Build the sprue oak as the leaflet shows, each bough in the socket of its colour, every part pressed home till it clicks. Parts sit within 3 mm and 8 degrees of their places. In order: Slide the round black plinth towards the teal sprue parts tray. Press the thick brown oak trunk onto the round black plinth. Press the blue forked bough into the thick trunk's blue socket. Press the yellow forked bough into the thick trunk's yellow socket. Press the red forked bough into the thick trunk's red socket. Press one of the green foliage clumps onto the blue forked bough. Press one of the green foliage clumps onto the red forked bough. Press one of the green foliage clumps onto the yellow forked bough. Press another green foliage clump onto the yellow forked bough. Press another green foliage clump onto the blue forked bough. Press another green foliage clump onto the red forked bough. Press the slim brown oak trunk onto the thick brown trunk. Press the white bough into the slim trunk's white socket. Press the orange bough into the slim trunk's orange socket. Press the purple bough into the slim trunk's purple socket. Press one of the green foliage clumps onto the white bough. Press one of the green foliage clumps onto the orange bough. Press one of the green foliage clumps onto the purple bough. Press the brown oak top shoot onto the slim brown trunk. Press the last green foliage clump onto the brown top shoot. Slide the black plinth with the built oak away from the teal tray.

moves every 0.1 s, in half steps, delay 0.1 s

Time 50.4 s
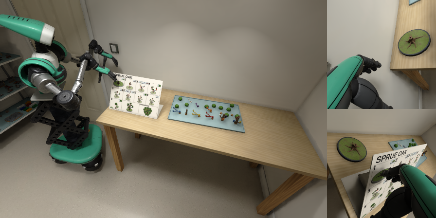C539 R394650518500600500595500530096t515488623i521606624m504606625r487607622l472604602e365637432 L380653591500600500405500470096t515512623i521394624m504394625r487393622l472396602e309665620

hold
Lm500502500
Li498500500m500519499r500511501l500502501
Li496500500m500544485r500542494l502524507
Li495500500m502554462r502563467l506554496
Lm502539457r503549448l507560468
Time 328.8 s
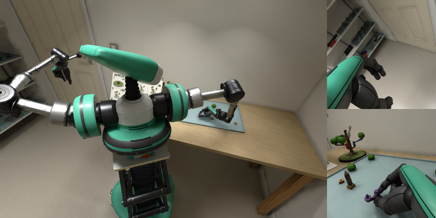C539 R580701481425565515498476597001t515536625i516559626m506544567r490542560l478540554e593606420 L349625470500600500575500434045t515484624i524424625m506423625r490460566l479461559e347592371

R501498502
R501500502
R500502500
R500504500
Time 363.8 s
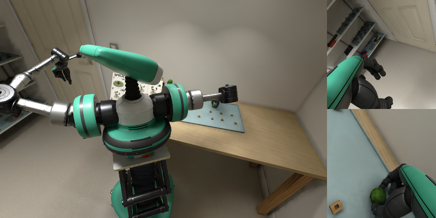C539 R616702515500600500469500595018t515522624i516567625m506544571r490540563l479539557e592616427 L349625470500600500575500434045t515484624i524424625m506423625r490460566l479461559e347592371

R500482500t500511498i501490498m500500497l500500498
R496462501t500509498i501491498m500500497r500500497l500500498
R470446511t501508498i501492498m500500497l500500498
R440438524t501507499m500500497r500501497l500501498
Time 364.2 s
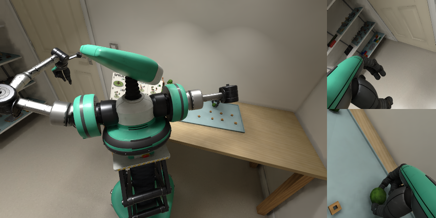C539 R616699515500600500469500595018t515522624i515568626m506544568r490540560l479540554e592614426 L349625470500600500575500434045t515484624i524424625m506423625r490460566l479461559e347592371

R410440537i501493498
R393444548t500507499m500501498l500501499
R384448553t500507499i501494499m500501500r499501500
R381450552
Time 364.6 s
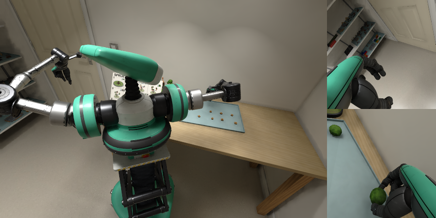C539 R600687522500600500469500595019t515521624i515567625m506544564r490541557l478541552e592609423 L349625470499600500575500434045t515484624i524424625m506423625r490460566l479461559e347592371

R382450551t500506499i500494499l500500501
R384450550
R384450550m500500501r500500501
R381450549
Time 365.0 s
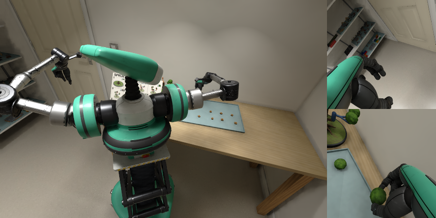C539 R575676532500600500469500595019t515522624i515568625m506545565r490542558l478541553e591610428 L349625470499600500575500434045t515484624i524424625m506423625r490460566l479461559e347592371

R383452551
R383452551
R385452551
R385450551
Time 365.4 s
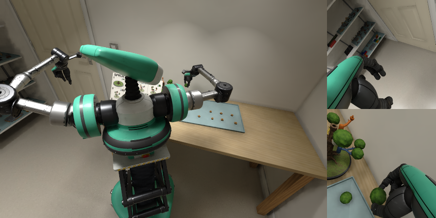C539 R548665544500600500469500595019t515522624i515568625m506545565r490542559l478541553e585624444 L349625470499600500575500434045t515484624i524424625m506423625r490460566l479461559e347592371

R385450551
R383452551
R381456549
R381462549
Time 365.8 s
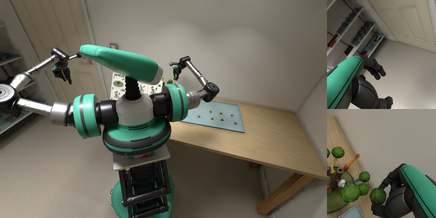C539 R528656553499600500469500595019t515522624i515568625m506545565r490542559l478541553e574631458 L349625470499600500575500434045t515484624i524424625m506423625r490460566l479461559e347592371

R393478545
R411496536
R446518522
R476530511
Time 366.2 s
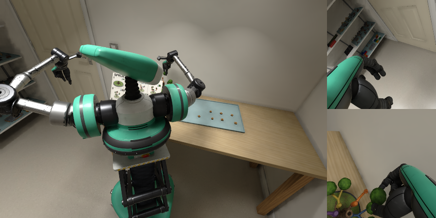C539 R506652562500600499469500595019t515522624i515568625m506545565r490542559l478541553e556632472 L349626470499600500575500434045t515484624i524424625m506423625r490460566l479461559e347592371

R495526504
R500510500
Rt499506499i501494499
hold
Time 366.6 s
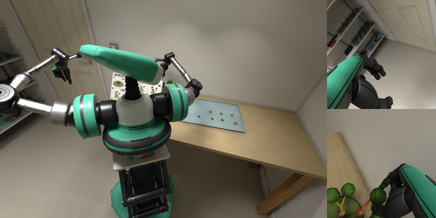C539 R502656564500600500469500595019t515522624i515568625m506545565r490542559l478541553e554634473 L349625470499600500575500434045t515484624i524424625m506423625r490460566l479461559e347592371

Rt499508498i501492498m500500501
R500502500t501512498i502488497
R501506502497500500500t501514497i502485496m500500499r500501499l501500499
R500508500t501515497m500500498r500501498
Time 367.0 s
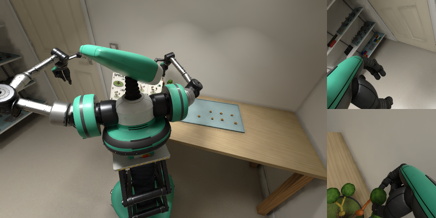C539 R502656564500600500469500595018t514522624i515568625m506544566r490542559l478541553e554634473 L349625470500600500575500434045t515484624i524424625m506423625r490460566l479461559e347592371

R498510501m500500498l500501498
R500510500m500501498
R500512500
R502510499
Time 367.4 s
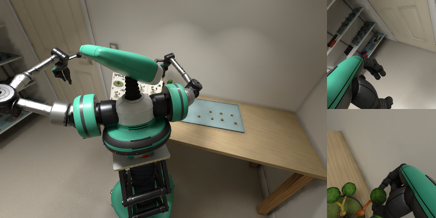C539 R502658564500600499469501595018t514523624i515567625m506545563r490543557l478542551e553635473 L349626470500600500575500434045t515484624i524424625m506423625r490460566l479461559e347592371

R500510500
R500510500
R500510500
hold
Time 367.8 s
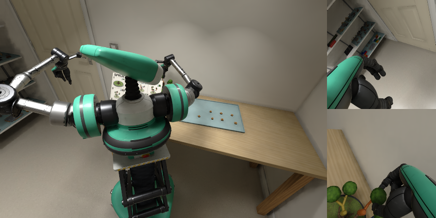C539 R502660564500600499469501595019t514523624i515567625m506545563r490543557l478542551e554636472 L349625470500600500575500434045t515484624i524424625m506423625r490460566l479461559e347592371

R500506500
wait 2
R500502500
R500498500
R500498500
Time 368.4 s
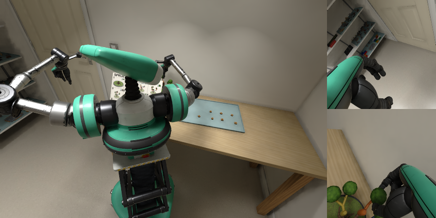C539 R502660564500600499469501595019t514523624i515567625m506545563r490543557l478542551e554636472 L349626470500600500575500434045t515484624i524424625m506423625r490460566l479461559e347592371

hold
hold
R500498500
R500496500
hold
Rt502515497r500501499
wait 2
R500498500t501508499i501493499
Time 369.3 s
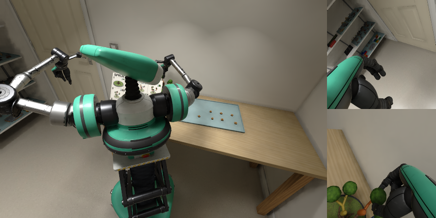C539 R502660564500600499469501595020t514521625i515568626m506545563r490543556l478542551e554636472 L349625470500600500575500434045t515484624i524424625m506423625r490460566l479461559e347592371

Rt499500500i500501500
R500500500t500499500
Rt500499500i500501500
Rt500498500i500502500
Rt500498500i500503500
Rt500493500i500509500m500499504r500500503l500499503
Rt501493500i500510500m500498507r500498506
Rt501496500m500498507r500496505l501498506
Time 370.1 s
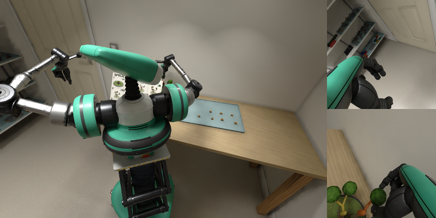C539 R502660564500600499469501595029t514515625i515575626m506545565r490543558l478541552e554636472 L349625470500600500575500434045t515484624i524424625m506423625r490460566l479461559e347592371

Rm500500506r500498505l501499503
Rm500500504r500500503l500500503
Rm500500503r500501503l500500502
Rr500500502
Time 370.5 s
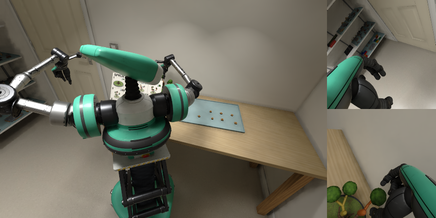C539 R502660564500600499469501595034t515513625i515580625m506544572r490541563l478540557e554636472 L349625470500600500575500434045t515484624i524424625m506423625r490460566l479461559e347592371

hold
R500488500r500499501l501500501
R500470500
R508448484500498500500
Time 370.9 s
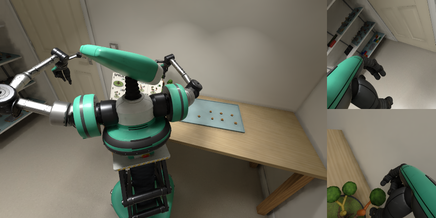C539 R502658564500600499469501595033t515513625i515580625m506543574r490540566l479540559e553635473 L349625470500600500575500434045t515484624i524424625m506423625r490460566l479461559e347592371

R522436457500494500500l500499501e539476485
R545440427500492500500
R562458401500492500500
R571480383500490500500
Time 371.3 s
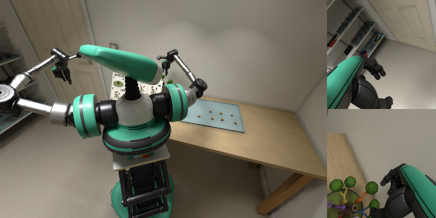C539 R508647554500600500465500594033t515513625i515580625m506543574r490540566l479539560e561631469 L349626470500600500575500434045t515484624i524424625m506423625r490460566l479461559e347592371

R573496379498488501500
R571516379497488500500
R566538383497488500500
R557566395497488500500
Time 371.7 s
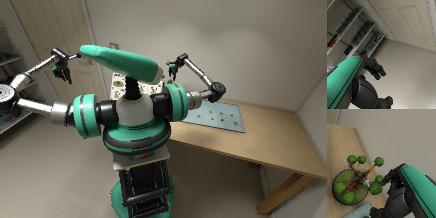C539 R523648530500600501458499591033t515513625i515580625m506543574r490540566l479539560e583625448 L349625470500600500575500434045t515484624i524424625m506423625r490460566l479461559e347592371

R549592413498488501500e533394386
R538616435498488501500e514434423
R528630455498488501500
R518628471498490501500
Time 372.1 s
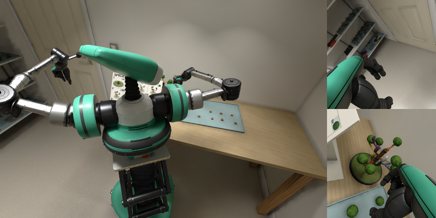C539 R532671513500600501450500586033t515513625i515580625m506543574r490540566l479539560e592605424 L349625469500600500575500434045t515484624i524424625m506423625r490460566l479461559e347592371

R512616483498492501500
R507594489500494500500
R504572495500496500500
R500546497
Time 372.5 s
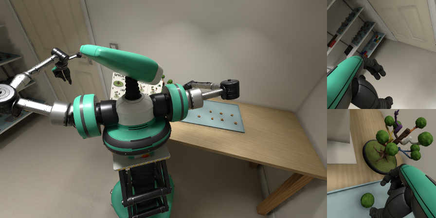C539 R534692510500600500446500584033t515513625i515580625m506543574r490540566l479539560e591608427 L349625470500600500575500434045t515484624i524424625m506423625r490460566l479461559e347592371

R500520500500498500500
R502504499
hold
hold
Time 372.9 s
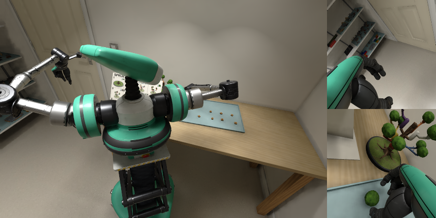C539 R534694510500600500445500583033t515513625i515580625m506543574r490540566l479539560e591609428 L349625470500600500575500434045t515484624i524424625m506423625r490460566l479461559e347592371

R501512502
R501526502500502500500
R501534502
R500530500
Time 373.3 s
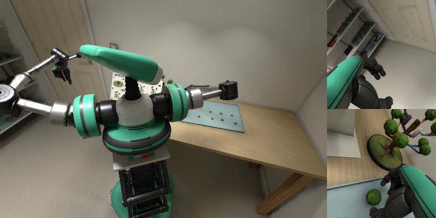C539 R534698510500600500446500584033t515513625i515580625m506543574r490540566l479539560e591610429 L349625470500600500575500434045t515484624i524424625m506423625r490460566l479461559e347592371

R500520500
R500514500
hold
hold
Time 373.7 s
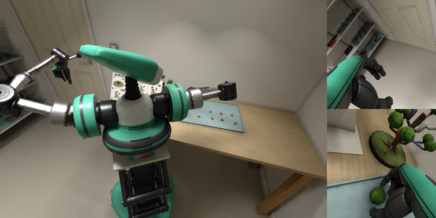C539 R534702510500600500446500584033t515513625i515580625m506543574r490540566l479539560e591613430 L349625470500600500575500434045t515484624i524424625m506423625r490460566l479461559e347592371

hold
Rt500503500i500497500
Rt500505500i500495500
Rt500505500i500495500
Rt500504500i500495500
Rt500504500i500494500
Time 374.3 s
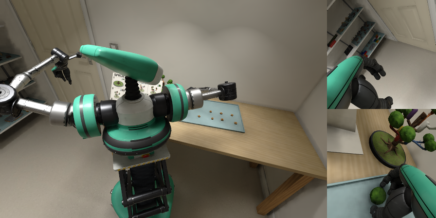C539 R534702510500600500446500584027t515517625i515576626m506543574r490540566l479539560e591613430 L349625470500600500575500434045t515484624i524424625m506423625r490460566l479461559e347592371

Rt500504500i500494500
Rt500504500i500494500
Rt500505500i500494500
Rt500503499i500496499
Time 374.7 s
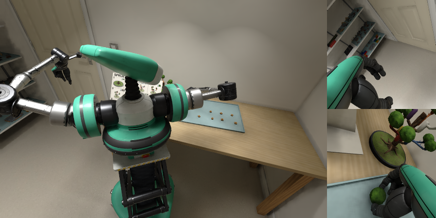C539 R534702510500600500446500584019t515522625i515569626m506543574r490540566l479539560e591613430 L349625470500600500575500434045t515484624i524424625m506423625r490460566l479461559e347592371

Rt500508498i501492498m500500498r500501498l500501498
Rt501512497i502488497m500500497r500500497l501500497
Rt501513497i502488497m500500497r500500497l501501497
Rt501514497i502486496m500500497r500500497l501501497
Rm500500497r500500497
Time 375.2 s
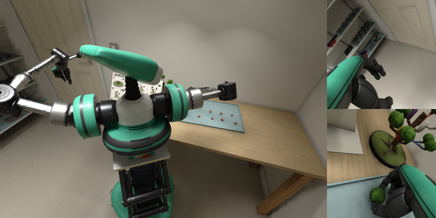C539 R534702510500600500446500584018t515523624i515568625m506543571r490540563l479539557e591613430 L349625470500600500575500434045t515484624i524424625m506423625r490460566l479461559e347592371

Rm500500497r500500497l500500498
Rm500500497r500500497l500500498
hold
R500496500t501512498i501488497m500500497r500501497l500501498
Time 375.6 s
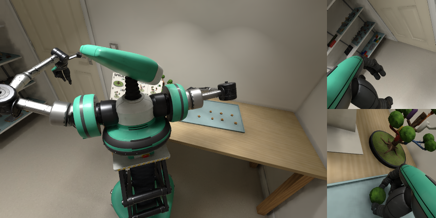C539 R534702510500600500446500584018t515523624i515568625m507543567r490540560l479540554e591613430 L349625470500600500575500434045t515484624i524424625m506423625r490460566l479461559e347592371

R499480498t501510498i501490498m500500497l500501498
R499460498t501509498i501491498m500501498
R498432501t501508499i501492499m500501499r500501499l500501499
R494408505i501493499r499502500
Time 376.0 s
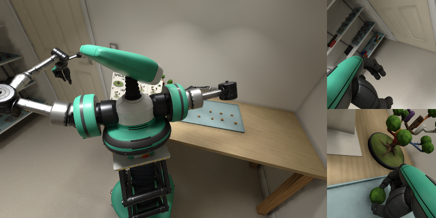C539 R534697510500600500446500584019t515522624i515568625m507544564r490541557l478541552e591609428 L349625470500600500575500434045t515484624i524424625m506423625r490460566l479461559e347592371

R481388512t500507499
R469380519m500500501l500499501
R452384532
R433398544r500500501l501499501
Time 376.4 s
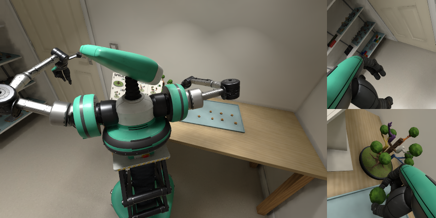C539 R530674513500600500446500584019t515522624i515569626m507544564r489543557l478541552e591608427 L349625470500600500575500434045t515484624i524424625m506423625r490460566l479461559e347592371

R417420557m500500501
R406438565t500506499i501493498
R400452573e426600623
R397462573
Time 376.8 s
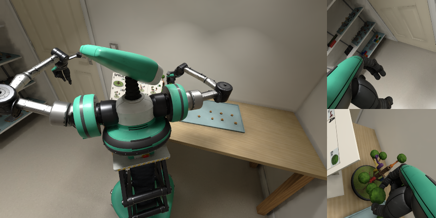C539 R515659523500600500446500584019t515522624i515568626m507544565r490542558l479541552e586623442 L349625470499600500575500434045t515484624i524424625m506423625r490460566l479461559e347592371

R405472564
R422484553i501494499m500500501r500499501l500500501
R450502537
R473518521
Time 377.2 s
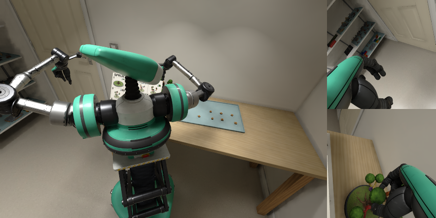C539 R495653537500600499446501584019t515522624i515568625m507544566r490542559l478541553e566634465 L349626470499600500575500434045t515484624i524424625m506423625r490460566l479461559e347592371

R492520509
hold
hold
hold
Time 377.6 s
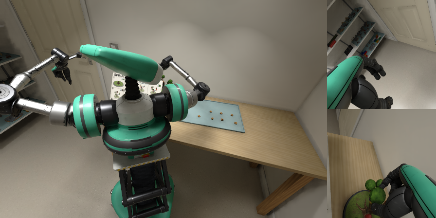C539 R493656539500600500446500584019t515522624i515569625m507544566r490542559l478541553e565635465 L349625470499600500575500434045t515484624i524424625m506423625r490460566l479461559e347592371

Rt501508498i501492498
R500502500t501513497i501487497r500501499
R503506500t502515497i502485496m500500499r500501498l500501499
R503510500m500501498l500501498
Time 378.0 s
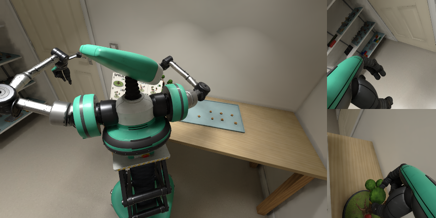C539 R493656539500600500446500584018t515523624i515568625m507544566r490542559l478541553e565635465 L349625470500600500575500434045t515484624i524424625m506423625r490460566l479461559e347592371

R500510500t501515497m500501498r500501498
R500510500m500500498
R500510500
R500510500
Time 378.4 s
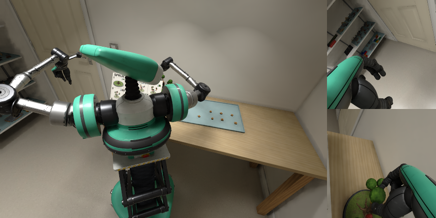C539 R493658539500600500446500584018t515523624i515568625m507545563r490543556l478542551e565636464 L349625470500600500575500434045t515484624i524424625m506423625r490460566l479461559e347592371

R499510498
R500512500
R498512501
R498508501
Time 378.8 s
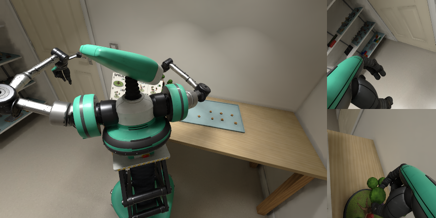C539 R493660539500600500446500584018t515523624i515568625m507545563r490543556l478542551e566637464 L349625470500600500575500434045t515484624i524424625m506423625r490460566l479461559e347592371

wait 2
R498502501
R500498500
hold
R498498501
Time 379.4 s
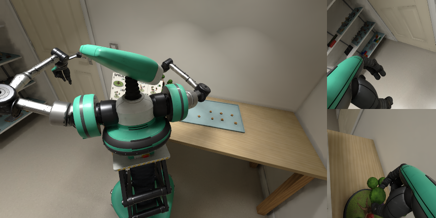C539 R493660539500600500446500584018t515523624i515568625m507545563r490543556l478542551e566637464 L349625470500600500575500434045t515484624i524424625m506423625r490460566l479461559e347592371

hold
hold
hold
R500496500
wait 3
Rt501508499i501493499
R497498500t500501500i500499500
Rt500499500i500501500
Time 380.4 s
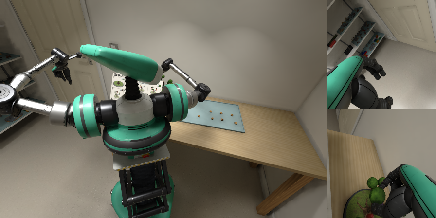C539 R493660539500600500446500584019t515522624i515568625m507545563r490543556l478542551e566637464 L349625470500600500575500434045t515484624i524424625m506423625r490460566l479461559e347592371

Rt500499500i500502500
R500500500t500499500i500502500
Rt500498500i500503500
Rt501495500i500507500m500499504r500498503l501498502
Rm500498507r500499504l500499503
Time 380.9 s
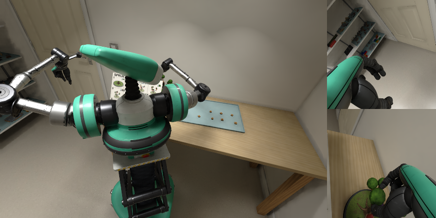C539 R493660540500600500446500584024t514518625i515572625m507545563r490543557l478542551e566637464 L349625470500600500575500434045t515484624i524424625m506423625r490460566l479461559e347592371

Rt500498500m500499507r500498506l501498506
Rm500500506r500499503
Rt500501500m500501504r500500502l500500503
Rm500501503r500500502l500500502
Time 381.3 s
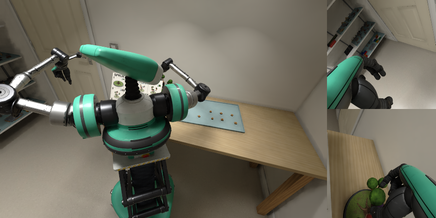C539 R493660540500600500446500584029t515515625i515577625m507543571r490541562l479539557e566637464 L349625470500600500575500434045t515484624i524424625m506423625r490460566l479461559e347592371

R500490500
R500472500r500500502
R514456492502510499500r500500502l501500501
R534450476502532499500
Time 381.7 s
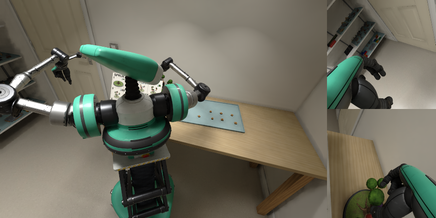C539 R493657539500600500446500584029t515516625i515577625m507544574r490541565l478539559e566635465 L349625470500600500575500434045t515484624i524424625m506423625r490460566l479461559e347592371

R558462460500552500500r500499501
R576486448500564500500
R585508444499570498500
R584518442497572500500
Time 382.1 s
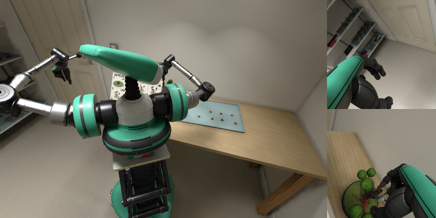C539 R503651533500600501474499597029t515516625i515577625m507544574r490540566l479539560e573632459 L349625470500600500575500434045t515484624i524424625m506423625r490460566l479461559e347592371

R581524445497572500500
R578526447499572498500
R576528448499572498500
R575530449499570498500
